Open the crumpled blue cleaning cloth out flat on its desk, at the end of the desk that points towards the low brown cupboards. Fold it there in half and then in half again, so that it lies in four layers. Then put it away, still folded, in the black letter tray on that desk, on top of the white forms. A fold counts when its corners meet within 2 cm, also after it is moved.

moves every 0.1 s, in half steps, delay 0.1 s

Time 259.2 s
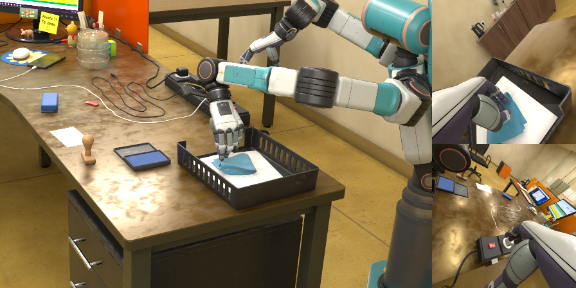C524 R544670766500600500404500527093t515490622i521603619m504605623r487605619l472601598e596636836 L515701689504600501469500595007t515456620i521428623m504440623r490462606l474446607e570644665

hold
R501498498
hold
hold
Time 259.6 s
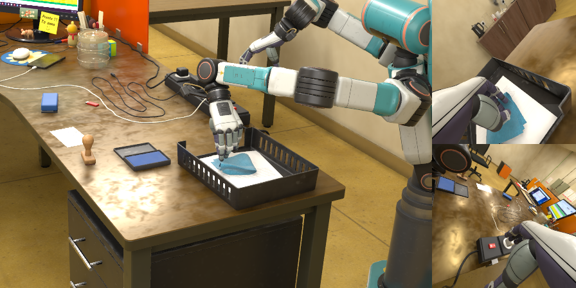C524 R543670765500600500404500527093t515490622i521603619m504605623r487605619l472601598e595636836 L515701689504600501469500595007t515456620i521428623m504440623r490462606l474446607e570644665

L501494503503516502500t500514502i500508500m500495500r498479511l498488501
L500490504507532504500t500517502i500504500m500492500r498476511l499487501
L500488504507536504500m500492500r498478509l498486501e521488475
L500494504505536503500r499485504l500492500
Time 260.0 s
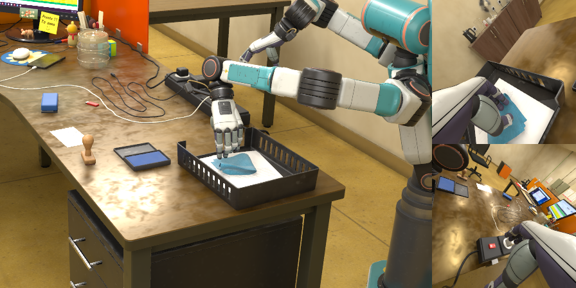C524 R543670765500600500404500527093t515490622i521603619m504605623r487605619l472601598e595635836 L515700689503600504483497599020t515469622i521433623m504434623r488443616l472436608e572643663

L500498504503536499500l500495500
R500500500 L500502504500536496500
L500502504502536494500r500498501
L501502506502534494500
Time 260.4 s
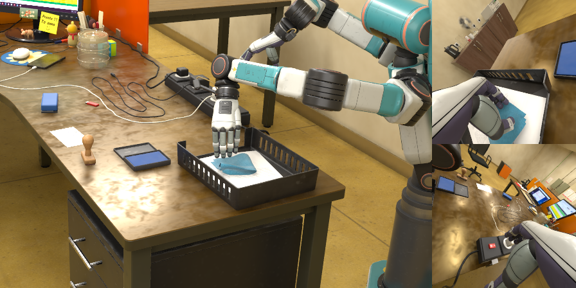C524 R543670765500600500404500527093t515490622i521603619m504605623r487605619l472601598e595635836 L514700690506600504511495599027t515473622i521432623m504431623r487432619l472429608e575643659

L500502504500534496500
L500502504500536496500e510498488
L501502506500536496500
L501504506500536496500
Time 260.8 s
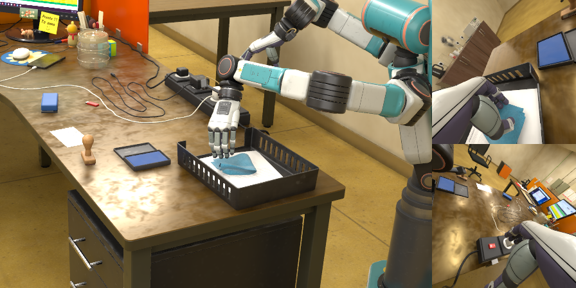C524 R543670765500600500404500527093t515490622i521603619m504605623r487605619l472601598e595635836 L514701691511599503537493593027t515473622i521432623m504431623r487431620l472429608e577643656

L498504506500536496500
L500504504502536494500
L502502504500536496500
L501502506500536496500e514498485
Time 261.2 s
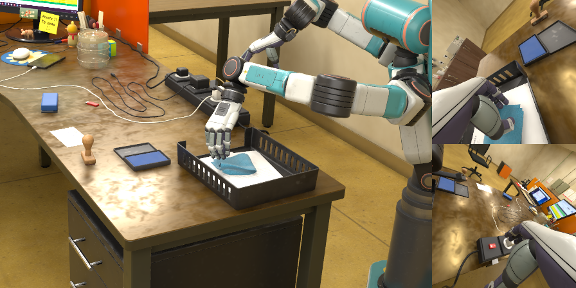C524 R544670765500600500404500527093t515490622i521603619m504605623r487605619l472601598e595635836 L515702692516599499563491577027t515473622i521432623m504431623r487431620l472429608e580644652

R499500502 L500504507500536496500
L499502509500536496500
R502498501 L500504507502536494500
L500504504502532494500
